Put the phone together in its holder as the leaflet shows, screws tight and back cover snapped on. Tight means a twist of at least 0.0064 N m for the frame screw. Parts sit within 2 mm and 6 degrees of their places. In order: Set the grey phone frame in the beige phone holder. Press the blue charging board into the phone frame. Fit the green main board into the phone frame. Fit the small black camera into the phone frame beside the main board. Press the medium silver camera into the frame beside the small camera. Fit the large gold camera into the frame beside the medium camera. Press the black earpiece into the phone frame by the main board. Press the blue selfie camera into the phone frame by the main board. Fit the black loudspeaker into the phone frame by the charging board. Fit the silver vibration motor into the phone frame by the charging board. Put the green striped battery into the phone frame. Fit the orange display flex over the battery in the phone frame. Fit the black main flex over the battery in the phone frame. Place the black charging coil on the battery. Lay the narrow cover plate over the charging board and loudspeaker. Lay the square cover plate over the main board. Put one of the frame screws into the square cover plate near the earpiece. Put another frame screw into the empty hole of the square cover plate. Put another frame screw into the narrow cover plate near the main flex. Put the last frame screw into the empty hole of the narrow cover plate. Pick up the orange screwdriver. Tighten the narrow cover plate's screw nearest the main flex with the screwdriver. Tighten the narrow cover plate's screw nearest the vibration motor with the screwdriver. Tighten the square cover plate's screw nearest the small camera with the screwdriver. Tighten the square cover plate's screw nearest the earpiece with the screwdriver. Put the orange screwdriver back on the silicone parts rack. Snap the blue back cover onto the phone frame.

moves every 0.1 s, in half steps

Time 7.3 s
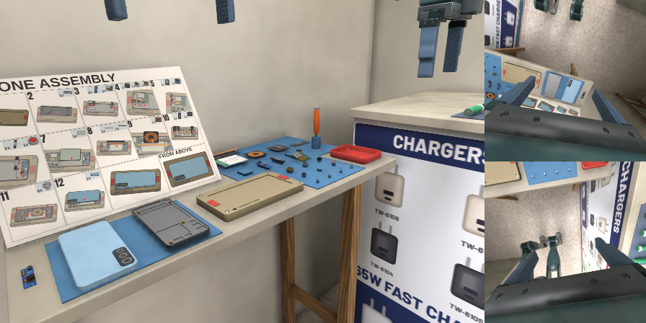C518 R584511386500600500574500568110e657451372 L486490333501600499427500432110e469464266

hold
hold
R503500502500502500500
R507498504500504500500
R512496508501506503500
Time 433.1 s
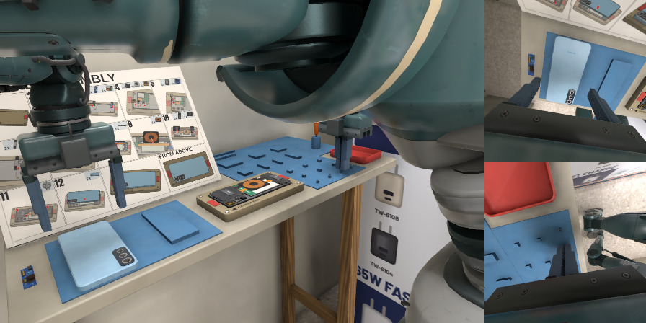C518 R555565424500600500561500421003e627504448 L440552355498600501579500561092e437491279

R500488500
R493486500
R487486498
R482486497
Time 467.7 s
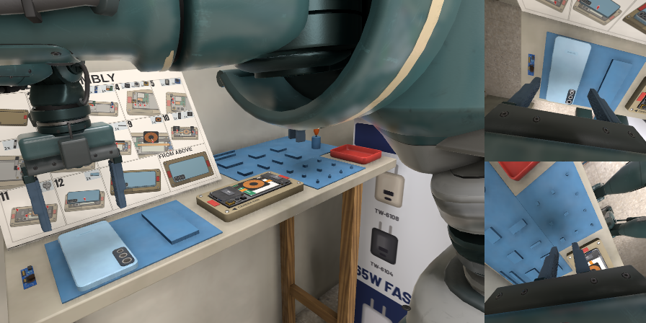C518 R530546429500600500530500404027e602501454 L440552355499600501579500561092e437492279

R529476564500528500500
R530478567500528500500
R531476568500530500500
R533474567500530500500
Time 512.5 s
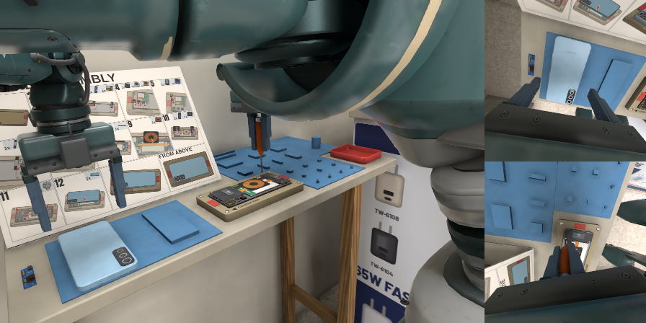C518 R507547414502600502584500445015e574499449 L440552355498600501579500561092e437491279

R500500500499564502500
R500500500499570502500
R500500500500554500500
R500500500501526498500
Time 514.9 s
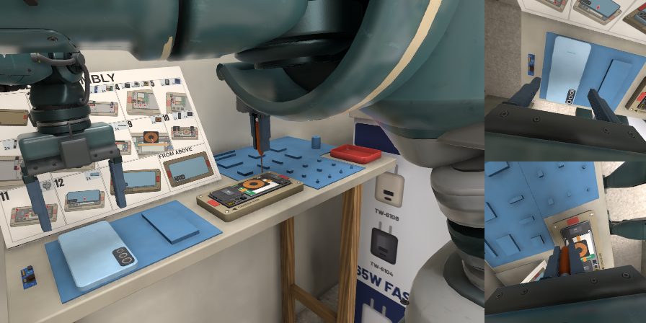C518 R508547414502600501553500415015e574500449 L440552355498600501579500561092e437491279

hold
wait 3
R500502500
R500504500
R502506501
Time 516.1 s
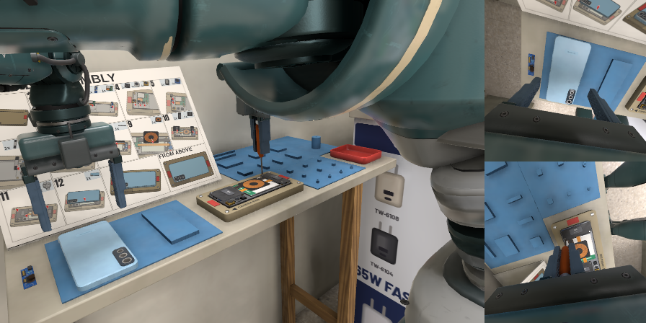C518 R507549414502600501553500415015e574500449 L440552354498600501579500561092e437491279

hold
R500504500
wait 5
R500506500
hold
hold
hold
R500504500
hold
R500502500
R500500500
R499498502
hold
hold
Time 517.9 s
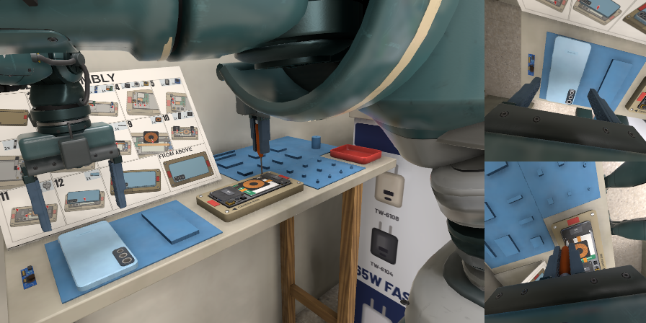C518 R507548414502600501553500415015e574500449 L440552355499600501579500561092e437491279

R499500502
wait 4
R500502500
R500506500
R501506498
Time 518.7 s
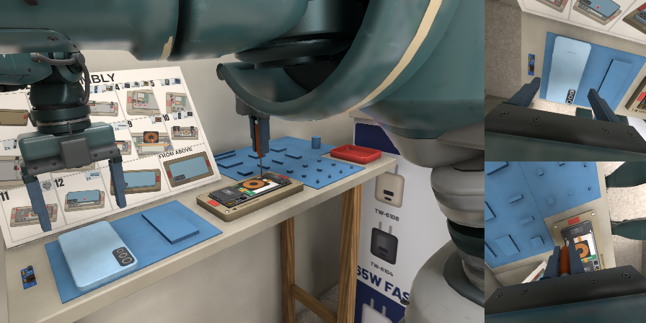C518 R507549414502600501553500415015e574500449 L440552354498600501579500561092e437491279

R501508498500506500500
R501508498500512500500
R500506500498516499500
R500506500498518499500
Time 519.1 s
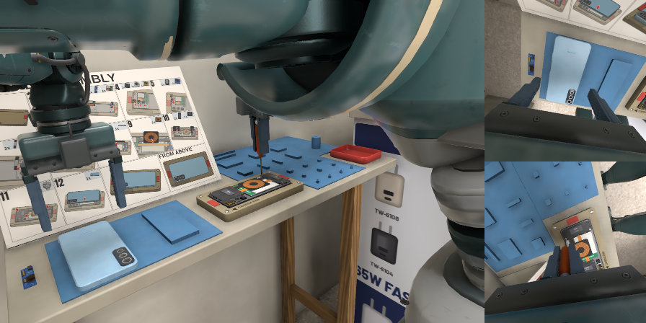C518 R507549414502600501545500411015e574501449 L440552354498600501579500561092e437491279

R500506500500520500500
R500506500500520500500
R500504500500520500500
R500504500500520500500
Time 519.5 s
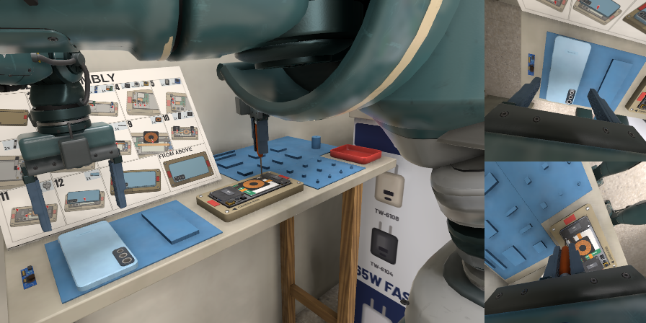C518 R507549415502600501532500405015e574501449 L440552354498600501579500561092e437491279

R500506500500520500500
R500506500500518500500
R500504500500518500500
R500504500500520500500
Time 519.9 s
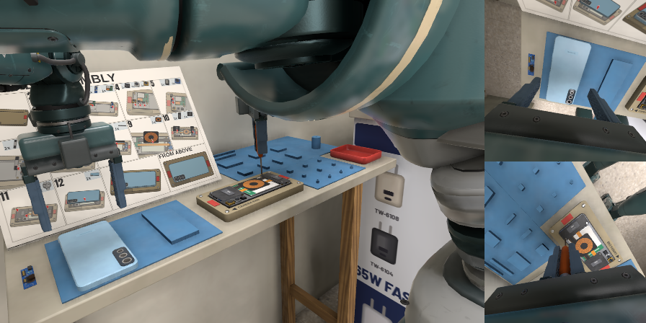C518 R507549415503600501519500402015e574501449 L440552354498600501579500561092e437491279

R500504500500516500500
hold
hold
R500502500
R501500498
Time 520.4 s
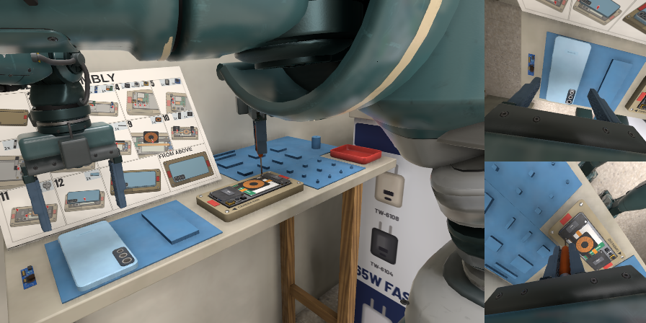C518 R507549415503600501513500401015e574501449 L440552355498600501579500561092e437491279

hold
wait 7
R502502501
R502506501
hold
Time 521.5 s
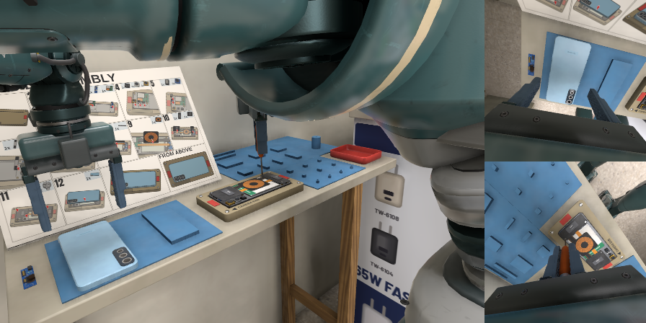C518 R508549415502600500514500401015e574502449 L440552354498600501579500561092e437491279

R502508501500496500500
R502506501500490500500
R502506501500484500500
R500506500501480498500
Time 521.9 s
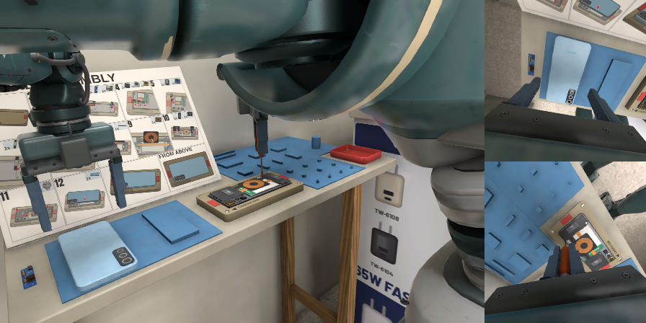C518 R508549415502600500518500402015e574502449 L440552354498600501579500561092e437491279

R500506500501480498500
R502506501500480500500
R500504503498482499500
R500504503498482499500
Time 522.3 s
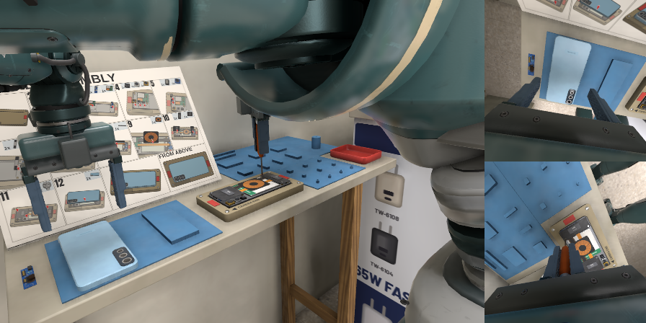C518 R508549415502600500534500406015e574501449 L440552354498600501579500561092e437491279

R500506500501480498500
R501506498503480500500
R502504501500480500500
R502504501500482500500
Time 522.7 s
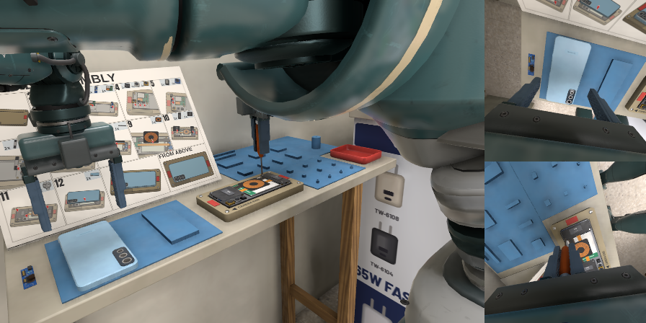C518 R507549414502600501547500412015e574501449 L440552354498600501579500561092e437491279

R502504501500486500500
R500504500501492498500
R500502500
hold
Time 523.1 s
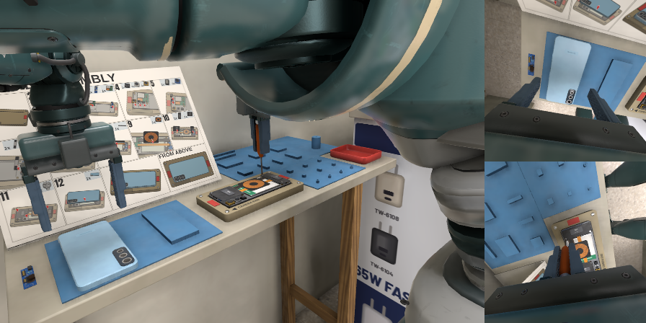C518 R507549414502600501552500415015e574500449 L440552354498600501579500561092e437491279

R500500500
R503500500
hold
R503500500
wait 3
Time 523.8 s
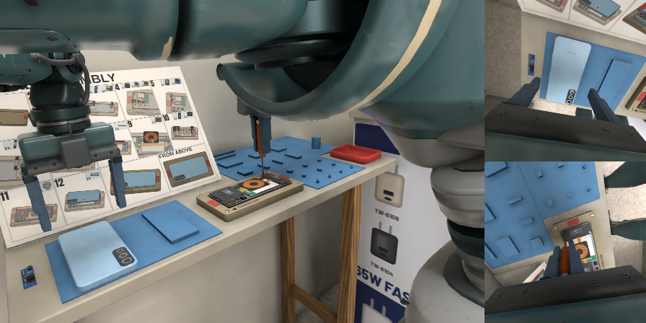C518 R508549414502600501552500415015e574500449 L440552355498600501579500561092e437491279

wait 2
R500502500
R500504500
R500506500
R500508500500504500500
R500506500500512500500
R500506500500518500500
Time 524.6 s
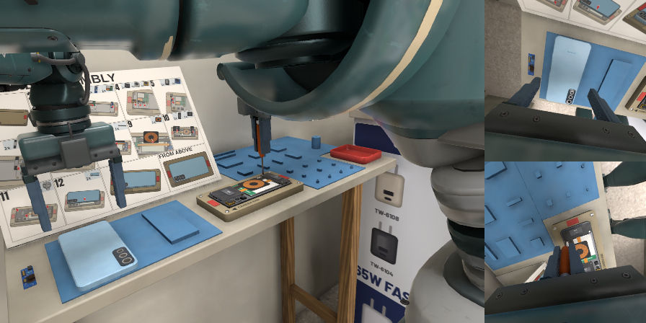C518 R508549414502600502549500413015e574501449 L440552354498600501579500561092e437491279

R500506500500518500500
R500506500500518500500
R500504500500520500500
R500504500500520500500
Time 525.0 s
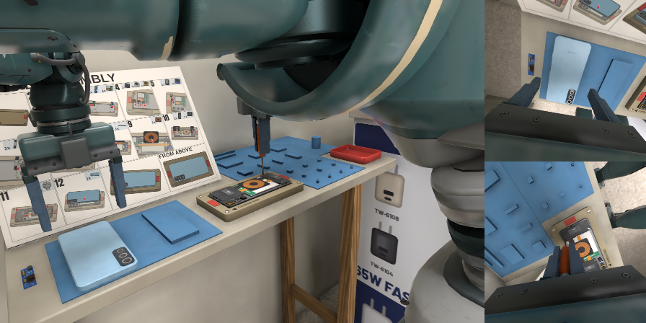C518 R508549414502600501537500407015e574501449 L440552354498600501579500561092e437491279

R500506500500520500500
R500506500500518500500
R500504500500518500500
R500504500500520500500
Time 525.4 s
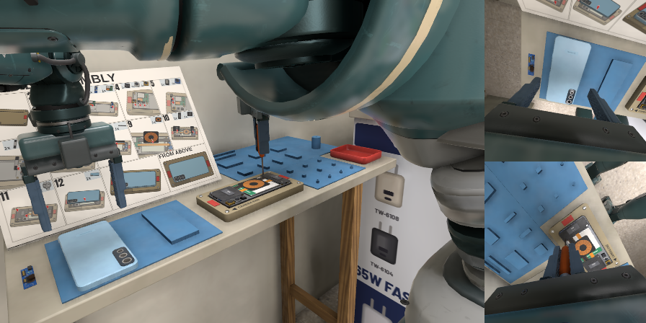C518 R508549414502600501524500403015e574501449 L440552354498600501579500561092e437491279

R500506500500520500500
R500506500500516500500
R499504502
hold
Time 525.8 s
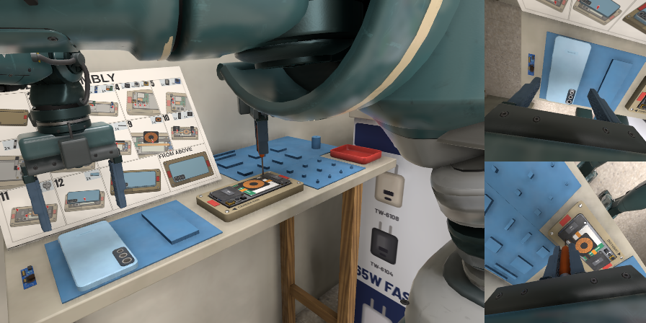C518 R508549415502600500513500401015e574502449 L440552354498600501579500561092e437491279

R500502500
hold
R500500500
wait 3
R498500499
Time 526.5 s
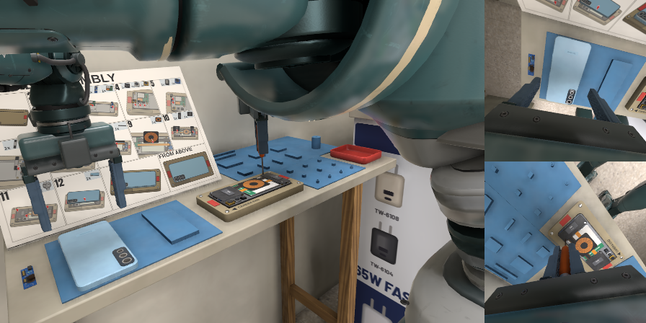C518 R508549415502600500513500401015e574502449 L440552355498600501579500561092e437491279

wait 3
R500502500
R500504500
R500506500
R498506499500496500500
R500506500500488500500
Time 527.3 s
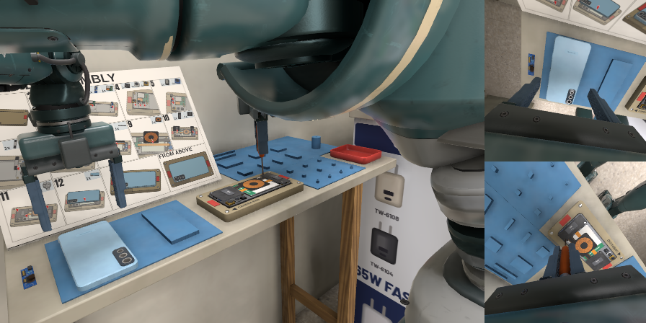C518 R508549414502600501514500401015e574502449 L440552354498600501579501561092e437491279

R502506501499482502500
R502506501499482502500
R500506500500482500500
R498506499501480498500
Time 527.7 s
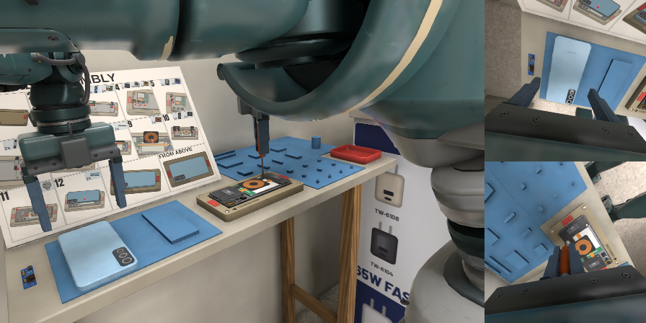C518 R508549414502600501527500404015e574501449 L440552354498600501579501561092e437491279

R500506500498480499500
R500504500498480499500
R501504498500480500500
R501506498500480500500
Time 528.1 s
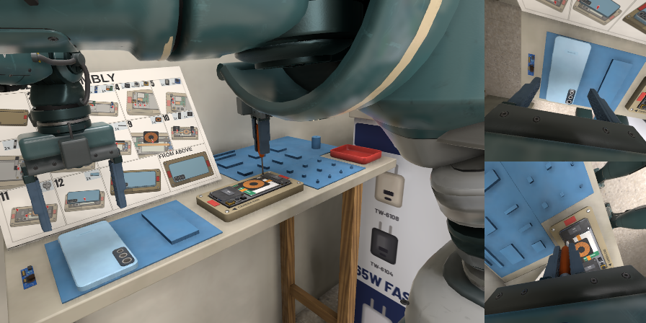C518 R508549414502600502540501408015e574501449 L440552355498600501579501561092e437491279

R503506500499480502500
R502504501497480500500
R500504500498484499500
hold
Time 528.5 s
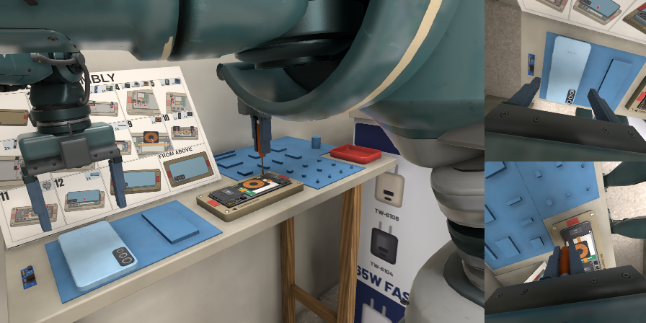C518 R508549414502600501552500414015e575501449 L440552355498600501579501561092e437491279

R501502498
hold
R500500500
hold
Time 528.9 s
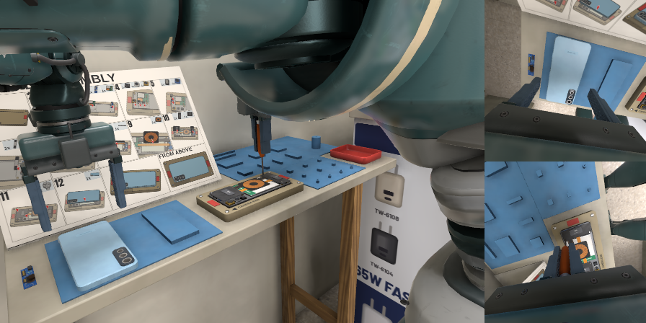C518 R508549414502600501552500415015e574500449 L440552355498600501579500561092e437491279

R498498499
hold
R497500498
R498500499
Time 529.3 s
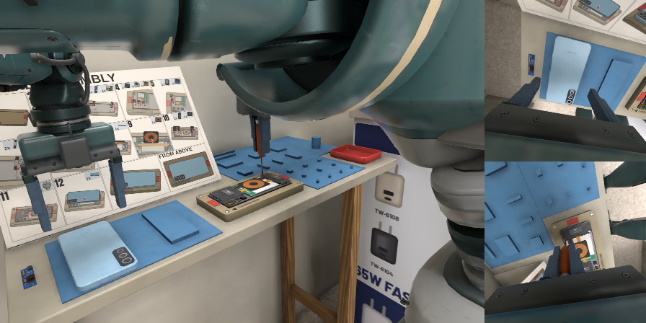C518 R507548414502600501552500415015e574500449 L440552355498600501579500561092e437491279

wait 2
R500502500
R500504500
R500506500
R500506500
R500506500500504500500
R500506500500512500500
